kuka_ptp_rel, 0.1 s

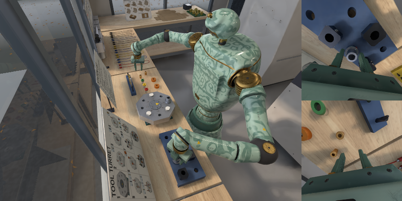R joints 66 72 -61 91 112 -103 -20, 478 -477 858, 1 0 -100, 94 -35 1, 42. L joints 73 66 -67 103 113 -109 -79, 480 375 872, 1 0 -100, -51 86 0, 45. Torso joints 270. Base. Camera 674 628 1621, -18 -66 -73, -96 29 -3

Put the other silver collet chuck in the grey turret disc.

L: PTP_REL {A1 0.11, A2 -0.10, A3 -0.01, A4 -0.13, A5 0.11, A6 -0.16, A7 0.05}
L: GRIP(4.7)
